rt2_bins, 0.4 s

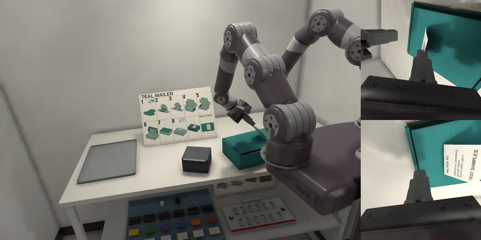R 440 -96 158, -1 -1 -100, 2 100 -1, 0. L 444 32 178, -3 -67 -74, 1 74 -68, 0. Base. Camera -389 625 659, 87 -26 -41, -32 -94 -9

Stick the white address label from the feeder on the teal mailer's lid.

0 128 142 119 128 128 128 243 129 146 96 121 128 128 255 128 128 128
